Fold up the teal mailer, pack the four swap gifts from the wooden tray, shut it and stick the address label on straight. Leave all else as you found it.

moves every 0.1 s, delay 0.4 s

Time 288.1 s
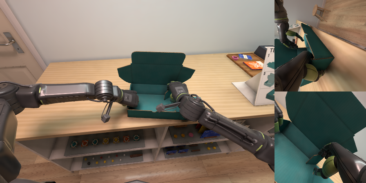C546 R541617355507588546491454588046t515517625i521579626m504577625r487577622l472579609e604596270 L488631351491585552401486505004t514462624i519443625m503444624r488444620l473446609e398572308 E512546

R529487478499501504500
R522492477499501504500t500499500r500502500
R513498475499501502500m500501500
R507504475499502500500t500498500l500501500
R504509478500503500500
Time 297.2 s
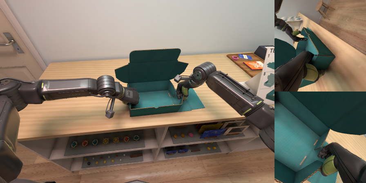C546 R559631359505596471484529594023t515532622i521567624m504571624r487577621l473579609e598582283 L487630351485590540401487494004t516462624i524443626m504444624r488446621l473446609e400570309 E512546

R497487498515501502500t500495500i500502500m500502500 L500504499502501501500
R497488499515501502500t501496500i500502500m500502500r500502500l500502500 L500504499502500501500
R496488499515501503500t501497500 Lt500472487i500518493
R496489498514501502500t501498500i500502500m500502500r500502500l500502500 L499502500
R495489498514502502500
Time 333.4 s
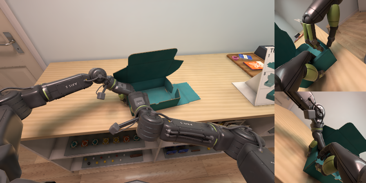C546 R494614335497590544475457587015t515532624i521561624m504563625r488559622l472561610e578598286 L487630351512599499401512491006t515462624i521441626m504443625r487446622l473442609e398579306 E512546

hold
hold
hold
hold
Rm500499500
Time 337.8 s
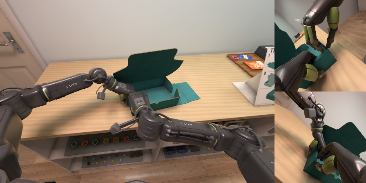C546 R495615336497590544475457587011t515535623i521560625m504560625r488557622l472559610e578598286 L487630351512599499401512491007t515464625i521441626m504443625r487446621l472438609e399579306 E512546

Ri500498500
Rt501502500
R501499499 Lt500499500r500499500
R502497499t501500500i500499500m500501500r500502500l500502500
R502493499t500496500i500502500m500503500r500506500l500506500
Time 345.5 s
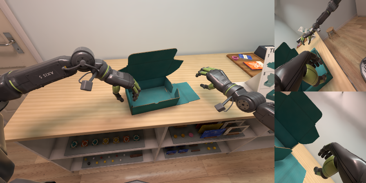C546 R582604369485566574463427557040t515519624i521574625m504575625r488575622l472577610e623582249 L488599333512599499401512491036t515478624i521428625m504428625r487427621l472425609e390566303 E512546

R511499467511485504500e499508487
R506507463506482502500e500507488
R503514459502480500500e500507489
R501520457497479499500e499506490
R500523457494479499500e499504491
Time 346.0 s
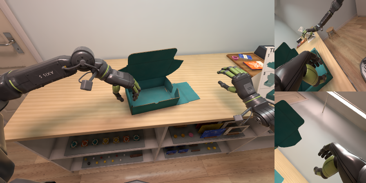C546 R598596363476536590471409529040t515519624i521574625m504575625r488575622l472577610e624586240 L488598333512599499401512491036t515478624i521428625m504428625r487427621l472425609e390566303 E512546

R500524457491480499500e500504492
R501524459489482499500e500504492
R502521462488484498500e500502493
R502518466489486498500
R502515472490489499500e499502497
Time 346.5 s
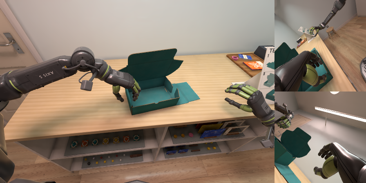C546 R600605339443532575465407514040t515519624i521574625m504575625r488575622l472577610e623589233 L488599333512599499401512491036t515478624i521428625m504428625r487427621l472425609e390566303 E512546

R502511478492492499500
R501507485495494499500
R500503492497497499500
R499500497499499500500
hold
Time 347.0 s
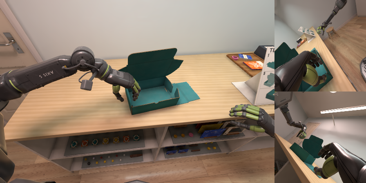C546 R601617318426547548458412522040t515519624i521574625m504575625r488575622l472577610e624590229 L488598333512599499401512491036t515478624i521428625m504428625r487427621l472425609e390566303 E512546

R499498500
hold
hold
hold
R498498499
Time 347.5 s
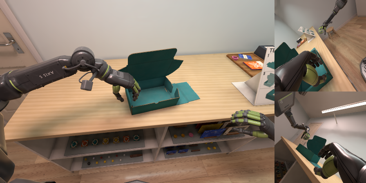C546 R601620314424550541456413524040t515519624i521574625m504575625r488575622l472577610e624590229 L488599333512599499401512491036t515478624i521428625m504428625r487427621l472425609e390566303 E512546

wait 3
L500499499
L503497498500501498500
L508495496500502495500e501498501
Re499503500 L513493494499502492500
L517489493499503490500e502499503
L521486491498503488500e502498503
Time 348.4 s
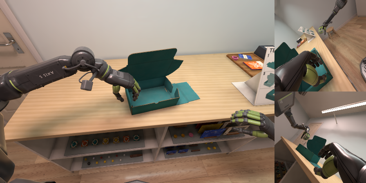C546 R601620314424550542456413524040t515519624i521574625m504575625r488575622l472577610e624589229 L488599333512599499401512491036t515478624i521428625m504428625r487427621l472425609e390566303 E512546

L524482491498502485500e503498503
L526480491498502482500e505500504
R498500500 L527477492497501481500e506501505
L528473494497499479500e506501505
L528470497496497478500e507500506
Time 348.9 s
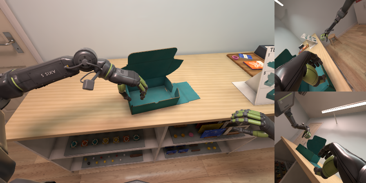C546 R601619314424550541456413524040t515519624i521574625m504575625r488575622l472577610e624589228 L495594330525597497403525495036t515478624i521428625m504427625r487427621l472425609e392565305 E512546

L526469500495495478500e507500506
L523468505495492478500e508500506
L520470510494488479500
L518473514492486481500
L515477517491484483500e511500508
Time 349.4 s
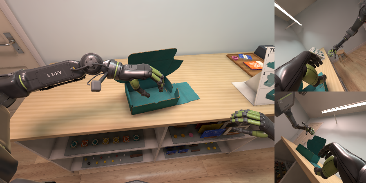C546 R601620314424550541456413524040t515519624i521574625m504575625r488575622l472577610e624590228 L514580326560579491420560492036t515478624i521428625m504427625r487427621l472425609e395565307 E512546

L513482519490482486500e511499508
L510491520489480490500e514501509
L508499519488479494500e517501510
L506508517486479499500e517501510
L505514513485480503500
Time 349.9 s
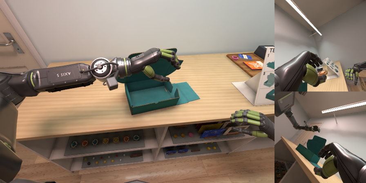C546 R601620314424550541456413524040t515519624i521574625m504575625r488575622l472577610e623590228 L526564333586551500451581468036t515478624i521428625m504427625r487427621l472425609e400565311 E512546

L503523507485482507500e519499510
L500527501486483511500e520501509
L498530494486486515500e521498509
L496530488487488518500e521497509
L493532482487490520500
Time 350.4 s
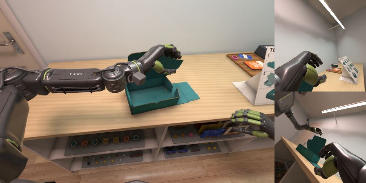C546 R601619314424550542456413524040t515519624i521574625m504575625r488575622l472577610e624590228 L531565344585548521476572435036t515478624i521428625m504427625r487427621l472425609e408564316 E512546

L489530479488492521500e520496507
L486530477490495522500
L484526476491497522500e518497505
L482522476493498521500
L481518478494499520500e515498504
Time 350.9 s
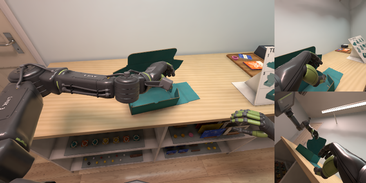C546 R601620314424550542456413524040t515519624i521574625m504575625r488575622l472577610e623590228 L529583340561575525479545413036t515478624i521428625m504427625r487427621l472425609e419564321 E512546

L482514480495500518500
L484510482496500515500
L487506486497501512500e510498501
L489505490497501510500
L492503494498501507500
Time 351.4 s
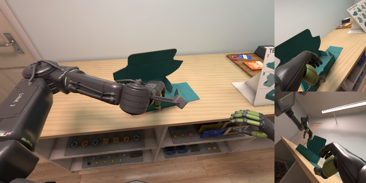C546 R601620314424550542456413524040t515519624i521574625m504575625r488575622l472577610e623590228 L519598327525596514471521407036t515478624i521428625m504427625r487427621l472425609e427563323 E512546

L495502497
L498499498
hold
hold
hold
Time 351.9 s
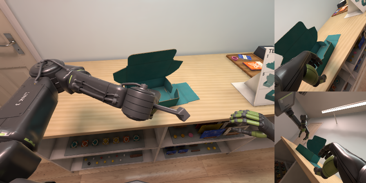C546 R601621314424550542456413524040t515519624i521574625m504575625r488575622l472577610e623591229 L512604321504600508467509406036t515478624i521428625m504427625r487427621l472425609e431563324 E512546

hold
hold
L498499499
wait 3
L498500509498495501500
L498502519495490501500
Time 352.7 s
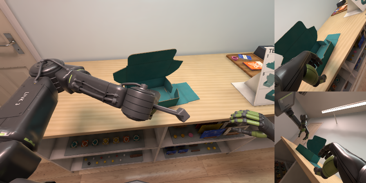C546 R601621314424550542456413524040t515519624i521574625m504575625r488575622l472577610e623590229 L512604320503600508466508406036t515478624i521428625m504427625r487427621l472425609e431562324 E512546

L499503521494489501500
L500503520494489501500
L501504520494489501500
L501505519495489501500t500499500i500499500r500501500l500501500
L500506520495489501500t500499500i500501500m500501500
L500507521495489500500i500499500m500499500
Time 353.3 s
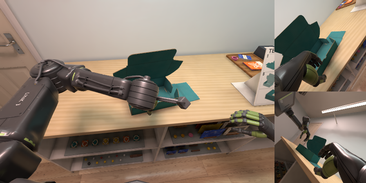C546 R601621314424550542456413524040t515519624i521574625m504575625r488575622l472577610e623591229 L511605326501600503475503403036t515478624i521428625m504427625r487427621l472425609e432563324 E512546

L501508518495489500500t500495499i500502500m500501500
L502509513495489500500t500499500m500501500r500501500l500501500
L501510507496493499500t500497500
L499512503497497499500t500502500i500499500m500499500
L498513502498498500500t500497500i500501500m500501500
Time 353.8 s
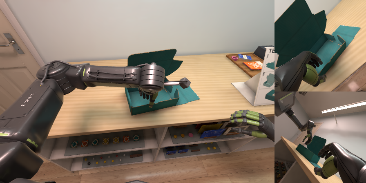C546 R601621314424550542456413524040t515519624i521574625m504575625r488575622l472577610e623590229 L512608338500600491498491400035t515478624i521428625m504428625r487428621l472426609e435565324 E512546

L498513501498498500500t500501500i500499500m500499500r500501500l500501500
L499514500497498499500t500496500i500502500m500501500
L499515500497498499500t500501500m500502500r500501500l500501500
L499516500498499500500t500497500m500501500e501506500
L499516499498499500500t500502500i500499500
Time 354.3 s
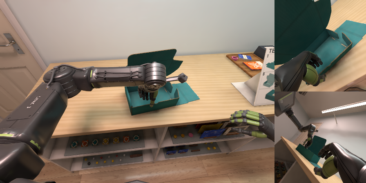C546 R600621314424550541456413524040t515519624i521574625m504575625r488575622l472577610e623590228 L513614342502599483510483402032t515476624i521428625m504428625r487429621l472427609e437569324 E512546

L499509499i500501500m500501500
Li500501500
hold
Lt500496500i500504500m500504500r500504500l500505500
Lm500504500
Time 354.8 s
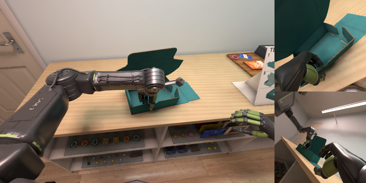C546 R600619314424550541456413524040t515519624i521574625m504575625r488575622l472577610e623590228 L513623342502598478513478403028t515473624i521430625m504430625r487430621l472428609e438572323 E512546

Li500504500m500504500r500505500l500505500
Lt500497500i500504500m500504500r500504500l501505500
Lt500497500i500504500m500504500r500504500l501505500
Lt500497500i500504500m500504500r500505500l500504500
Lt500497500i500504500m500505500r500505500l500504500
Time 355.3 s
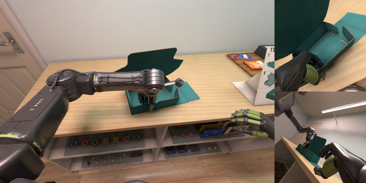C546 R601619314424550541456413524040t515519624i521574625m504575625r488575622l472577610e623590228 L513623342503598478513478403024t515473624i521434625m504433625r487433621l472431609e438572323 E512546

Lt500497500i500504500m500505500r500505500l500504500
Lt500497500i500504500m500505500r500505500l500504500
Lt500497500i500504500m500505500r500505500l500504500
Lt500496500i500505500m500505500r500505500l500504500
Li500505500m500505500r500505500l500504500
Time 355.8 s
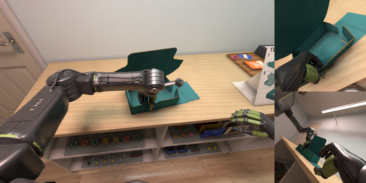C546 R601619314424550542456413524040t515519624i521574625m504575625r488575622l472577610e623590228 L513623342503598478513478403013t515468624i521440625m504440625r487441621l472439609e438572323 E512546

Li500501499m500500499r500504500l500505500
Lt501489496i499505497m500501498
Lt502477490i499511495m500504497
Lt503472486i499515493m501507497
Lt503474487m501507497
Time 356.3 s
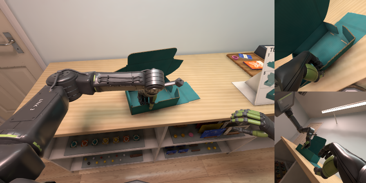C546 R601619314424550541456413524040t515519624i521574625m504575625r488575622l472577610e623590228 L513623342503598478513478403002t516464624i521446626m504448625r487448622l472445609e438572323 E512546

Li498516493m501508497r501505498l500501500
hold
Lm500508496
Lt502474487
hold
L499499500499503500500
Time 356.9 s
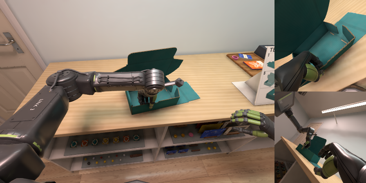C546 R601619314424550541456413524040t515519624i521574625m504575625r488575622l472577610e623590228 L513623342503598478513478403000t516460623i521446625m505448624r487450621l472448609e438572323 E512546

L499499500499506500500
L500499500499508500500
L501499500499508500500
L500499500499508500500
L500498499499508500500r500501500
L500498499499508500500
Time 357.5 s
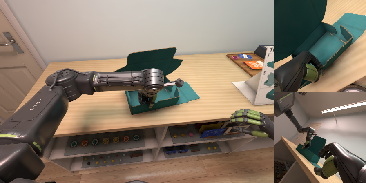C546 R600619314424550542456413524040t515519624i521574625m504575625r488575622l472577610e623590228 L513623342502598478510478403000t516460623i518447624m504448624r488452621l472449609e437572323 E512546

L501499499498509500500
L501499500498509500500
L500499500499508500500t501474488i502518492
L500499500499508500500
L500500499499509500500
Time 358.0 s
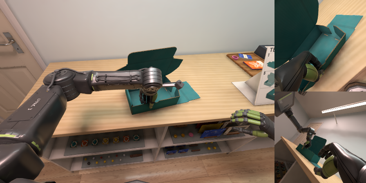C546 R601619314424550541456413524040t515519624i521574625m504575625r488575622l472577610e623590228 L514623342498597477493477403000t516460623i518446625m504449624r488454620l472449609e436572323 E512546

L500500499499509500500t499474488m500504498
L500500499499508500500e499496500
L501499499498508500500
L501499499498509500500i503520491
L501500499499509499500
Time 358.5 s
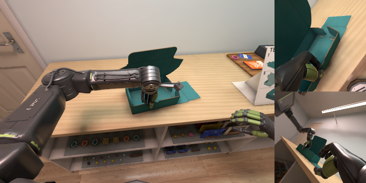C546 R601619314424550542456413524040t515519624i521574625m504575625r488575622l472577610e623590228 L514623343493597476478476406000t517460623i517446625m504451623r488454620l472449609e435571323 E512546

L501499500499508499500t497475487m501502499
L501499499499508500500
L500499499498508500500
L500499499498509500500t495475487i501519491
L500499500499509500500
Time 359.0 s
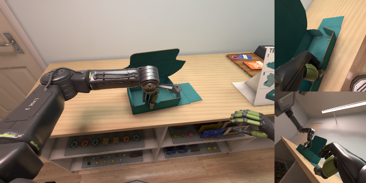C546 R601620314424550542456413524040t515519624i521574625m504575625r488575622l472577610e623590228 L515624343490597477463475410000t518460623i518445625m504452622r488454620l472449609e434571323 E512546

L500499500499509500500
L500500500499508500500t495475487i503521490
hold
hold
L499499498499501500500t493475487i501519491m500502499
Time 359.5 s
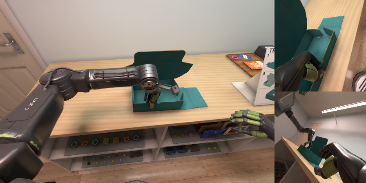C546 R601620314424550542456413524040t515519624i521574625m504575625r488575622l472577610e623590228 L516624343486596478450473418000t518460623i517445625m505452623r488454620l472449609e434571323 E512546

hold
hold
hold
hold
hold
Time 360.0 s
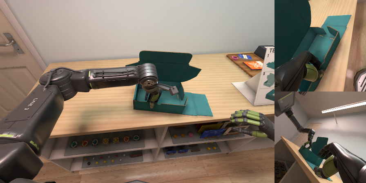C546 R601620314424550541456413524040t515519624i521574625m504575625r488575622l472577610e623590228 L516624343484596478444473421000t518461623i520445625m505451623r488454620l472449609e433571323 E512546

L499500498
hold
Lt492474487i500518492m500502499
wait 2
L499499498499503500500
L498500496499506500500
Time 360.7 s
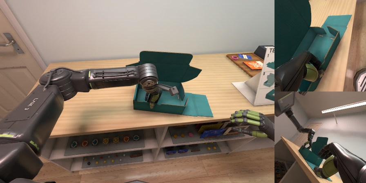C546 R601620314424550541456413524040t515519624i521574625m504575625r488575622l472577610e623590228 L516624343484596478444473421000t517460623i520445625m505451623r488454620l472449609e433571323 E512546

L498499495499507500500
L498499495499507500500
L498499495499506499500t491475487
L498499495499506499500
L499499495499507500500
L499500495499507500500
L498500495499506500500
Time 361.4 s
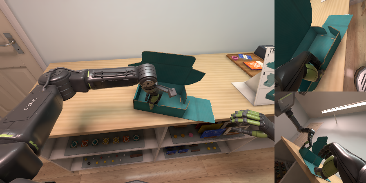C546 R601620314424550542456413524040t515519624i521574625m504575625r488575622l472577610e623590228 L516624341482596480438473427000t517460623i520445625m505451623r488454620l472449609e432571323 E512546

L498500495499506500500
L498499495499507500500
L498499495499507500500
L498499495499507500500
L499500496499506500500
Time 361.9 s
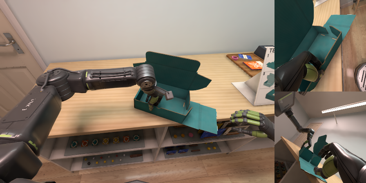C546 R601620314424550541456413524040t515519624i521574625m504575625r488575622l472577610e623590228 L515624339480596482430473434000t516460623i520445625m504450623r488454620l472449609e431571323 E512546

L499500497
Lt490475487
hold
hold
R493510494501501501500t500497500i500504500m500503500r500504500l500504500
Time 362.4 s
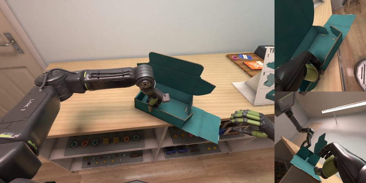C546 R601620314424550542456413524040t515519624i521574625m504575625r488575622l472577610e623590228 L515624337478596484422473443000t516460623i520445625m504450623r488454620l472449609e430571323 E512546

R487521489501501502500t500494500i500506500m500506500r500506500l500506500 L499500499
R484523489501501502500t500494500i500506500m500506500r500506500l500506500 L499501499
R483519492502501502500t500495500i500504500m500504500r500504500l501504500 L499502499
R484514495502501503500t500495500i500505500m500505500r500505500l501505500
R486509497501501503500 L499502499
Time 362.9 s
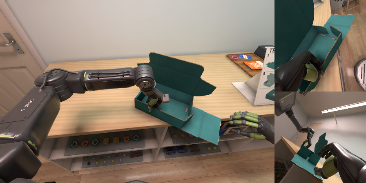C546 R599624312424549542457413524043t515518624i521576625m504576625r488577622l472579610e623591228 L515624337478596484422473443000t516461623i520445625m504450623r488454620l472449609e430572323 E512546

R487503500
R486499502 L499502499499501501500
R485498506 Lm500502500
R486498508
R489498507
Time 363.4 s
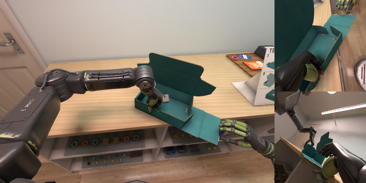C546 R592632310422544545462410522058t515511624i521583625m504584625r487584622l473587610e620597225 L515624337478596484422473443000t516461623i520445625m504450623r488454620l472449609e430572323 E512546

R492497505t500499500
R495495503
R497493501500500499500i500501500r500501500
R498490500500500498500
R499487499499500498500t500499500m500501500
